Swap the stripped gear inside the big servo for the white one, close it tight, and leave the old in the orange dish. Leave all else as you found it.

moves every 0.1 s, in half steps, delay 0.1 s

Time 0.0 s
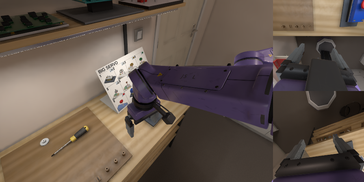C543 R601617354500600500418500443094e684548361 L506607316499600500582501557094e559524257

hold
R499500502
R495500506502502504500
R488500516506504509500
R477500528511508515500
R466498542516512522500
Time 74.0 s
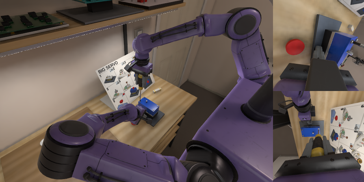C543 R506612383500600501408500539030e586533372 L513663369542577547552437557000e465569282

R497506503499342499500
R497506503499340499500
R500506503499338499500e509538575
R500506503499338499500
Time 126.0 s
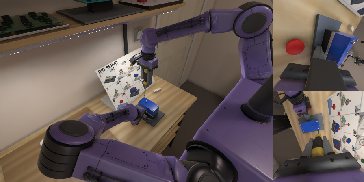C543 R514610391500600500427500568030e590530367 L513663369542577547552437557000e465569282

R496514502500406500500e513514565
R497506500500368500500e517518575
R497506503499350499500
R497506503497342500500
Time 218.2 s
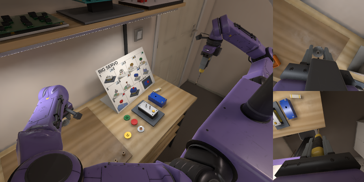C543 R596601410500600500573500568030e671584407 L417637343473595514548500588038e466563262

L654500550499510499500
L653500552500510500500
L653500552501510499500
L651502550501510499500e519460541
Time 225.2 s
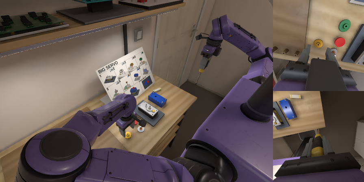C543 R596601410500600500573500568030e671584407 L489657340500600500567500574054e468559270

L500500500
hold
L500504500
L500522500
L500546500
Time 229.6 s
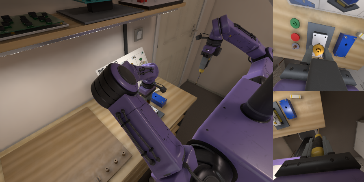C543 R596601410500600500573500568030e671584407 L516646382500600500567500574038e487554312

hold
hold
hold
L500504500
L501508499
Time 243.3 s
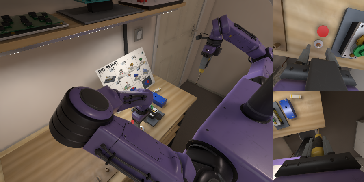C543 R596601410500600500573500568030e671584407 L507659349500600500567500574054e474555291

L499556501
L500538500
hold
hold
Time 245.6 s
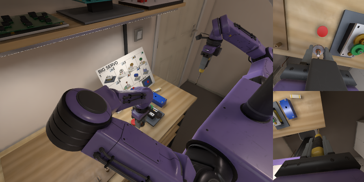C543 R596601410500600500573500568030e671584407 L507649350500600500567500575038e476549285

L528432604e538484570
L535466628e543502605
L540490635e546518616
L537512621
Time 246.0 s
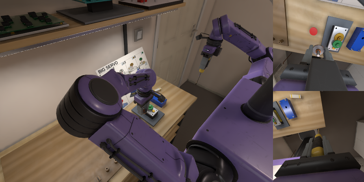C543 R596601410500600500573500568030e671584407 L511638365500600499567501575038e482548298

L529532597
L520548563
L511554538
L505544518
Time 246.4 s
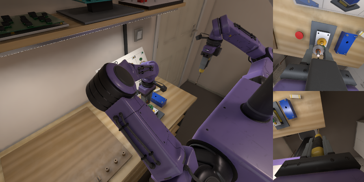C543 R597601410500600500573500568030e671584407 L516643380500600499567501574038e487553310

hold
hold
hold
hold
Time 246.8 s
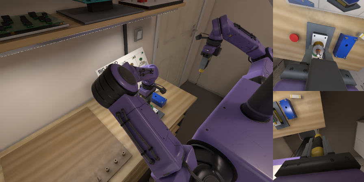C543 R596601410500600500573500568030e671584407 L516647381500600500567500574038e487554312

hold
L497506500
L497510500
L499516501
L500516500
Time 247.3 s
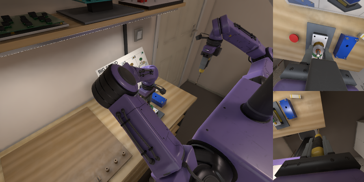C543 R596601410500600500573500568030e671584407 L516648381500600500567500574038e487555312

L500514500
hold
hold
hold
hold
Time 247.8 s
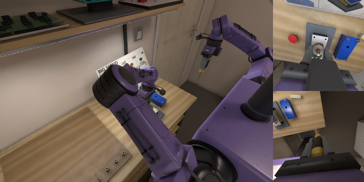C543 R597601410500600500573500568030e671584407 L516650382500600500567500574038e487555313

L501502499499500499515
hold
hold
hold
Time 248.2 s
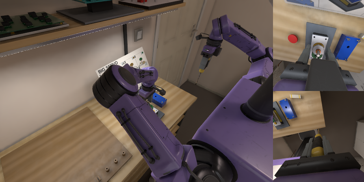C543 R596601410500600500573500568030e671584407 L516650382500600500567500574053e487555313

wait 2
L499476499e496494490
L500452500e498484484
L507424510e507474484
L519414521e520472494
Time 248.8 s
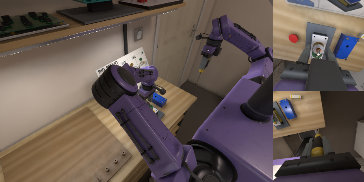C543 R596601410500600500573500568030e671584407 L516646382500600500567500574053e487554311

L545430546e540484525
L567458569500500500525e558502555
L584484589e572522578
L590504594e578536586
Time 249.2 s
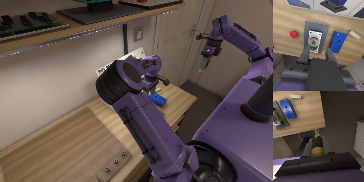C543 R596601410500600500573500568030e671584407 L522636389500600500567500575074e494553317

L583528587e575548580
L570550572e565554571
L548562548e545552551
L529562528e525542535
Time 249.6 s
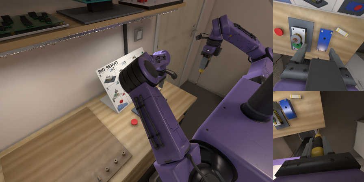C543 R597601410500600500573500568030e671584407 L535640402500600499567501575078e505560329

L513544512
L504526504
hold
hold
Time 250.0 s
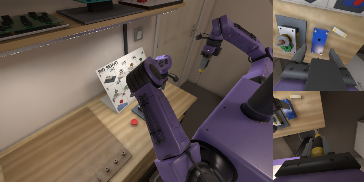C543 R596601410500600500573500568030e671584407 L537647404500600500567500575078e506563331

hold
hold
L497522500
L497544500
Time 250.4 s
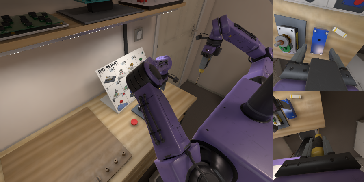C543 R596601410500600500573500568030e671584407 L537647404500600500567500575078e506564331

L499566499
L500574500
L500574500
L499564501e500540514
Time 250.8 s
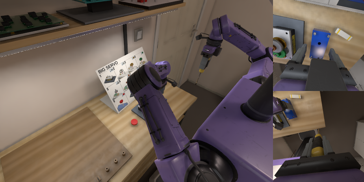C543 R596601410500600500573500568030e671584407 L537658404500600500567500574078e507569333

L500546500
hold
hold
hold
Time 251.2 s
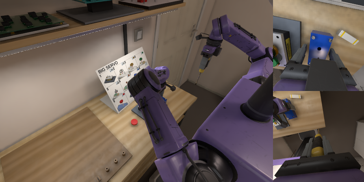C543 R596601410500600500573500568030e671584407 L537664404500600500567500574078e507572334

hold
L500500500500500500460
L500500500500500500460
L500500500500500500460
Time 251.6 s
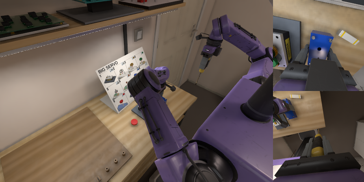C543 R596601410500600500573500568030e671584407 L537664404500600500567500574057e507572334

L500500500500500500490
L500500500500500500490
L500500500500500500490
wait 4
L499492499
L499482499
L500466500
L501450499
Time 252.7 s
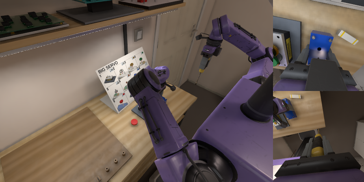C543 R596601410500600500573500568030e671584407 L537662404500600500567500575057e507571334

L501430499
L501416499
L500406500e498458482
L499402499e497460480
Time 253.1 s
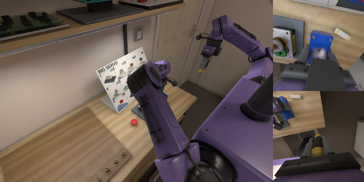C543 R596601410500600500573500568030e671584407 L537650404500600500567500575057e507565332

L499402499e498460482
L499402499e502460480
L496404493e499458477
L490410485e492458473
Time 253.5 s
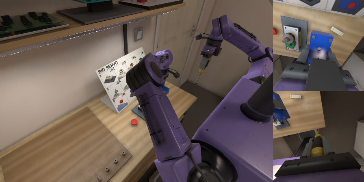C543 R596601410500600500573500568030e671584407 L537636404500600500567500575057e506558328

L481430471e481460465
L472450460e469462460
L465472450
L461486446
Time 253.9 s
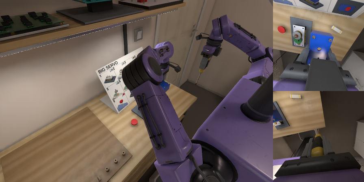C543 R596601410500600500573500568030e671584407 L533626399500600500567500575057e503552323

L459494442
L459500442
L459498442e456482450
L459500442e456488450
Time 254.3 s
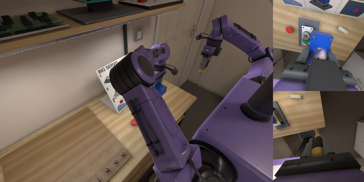C543 R596601410500600500573500568030e671584407 L527626390500600500567500575057e496548315

L461504443
L462514444
L466532451
L474552461
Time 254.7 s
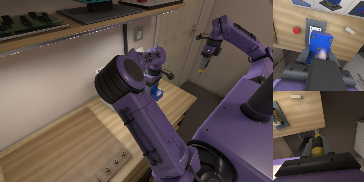C543 R596601410500600500573500568030e671584407 L521628382500600500567500575057e490547308

L482572475e476522499
L490584487e483532515
L497584494e488534521
L499574499e493530521
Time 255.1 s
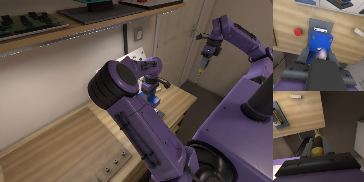C543 R596601410500600500573500568030e671584407 L519639379500600500567500575057e487551308

L501550499
hold
hold
hold
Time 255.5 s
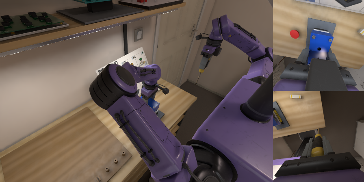C543 R596601410500600500573500568030e671584407 L519645379500600500567500575057e487553310

hold
L500506500
L500512500
L499518499
L499518499
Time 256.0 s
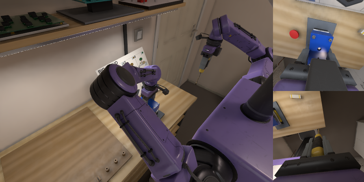C543 R596601410500600500573500568030e671584407 L519647379500600500567500575057e487554311

L500514500
hold
hold
hold
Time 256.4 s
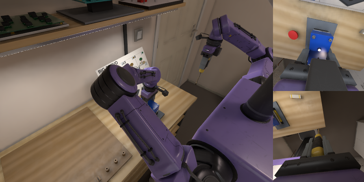C543 R596601410500600500573500568030e671584407 L519649379500600500567500575057e487554312

hold
L499502499
hold
L499504499
hold
L500504500
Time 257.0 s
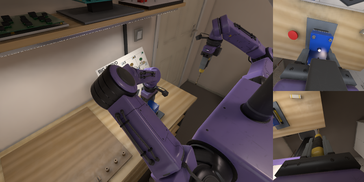C543 R596601410500600500573500568030e671584407 L519649379500600500567500575057e487555312

L500504500
L500504500
L500504500
hold
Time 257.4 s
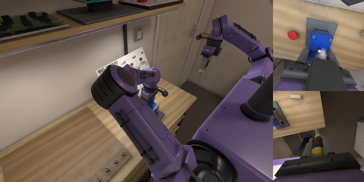C543 R596601410500600500573500568030e671584407 L519650379500600500567500575057e487555312

L500504500
L501504499
L501502499
L501506499
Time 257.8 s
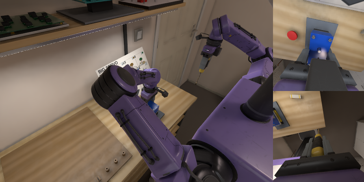C543 R596601410500600500573500568030e671584407 L519651379500600500567500575057e487555312

L501508499
hold
hold
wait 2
L499502499500500500521
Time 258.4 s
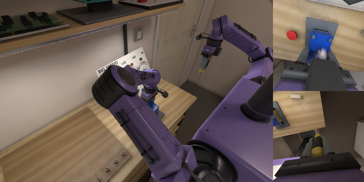C543 R596601410500600500573500568030e671584407 L519651379500600500567500575057e487555312

hold
hold
hold
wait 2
L500472500e497492492
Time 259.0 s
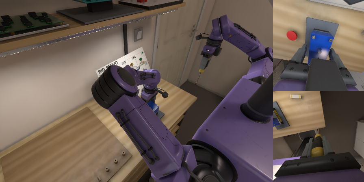C543 R596601410500600500573500568030e671584407 L519652379500600500567500575078e487555312

R497500497500496500500 L500444500501500499500e495480479
R480500486500482500500 L500414500510500493500e483472454
R457500473500462500500 L497404494517500485500e467474430
R427500455500438500500 L485420481526500475500
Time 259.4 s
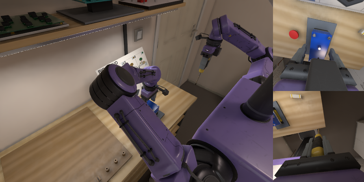C543 R595601409500600500570500571030e669583408 L519643379502600502567497575078e485552307

R402500440500418500500e413462550 L471444461533500468500
R385502432500406500500 L455472443539500465500
R378504425499398501500 L448488430540500464460
R375504422499394501500 L445500425540500464460
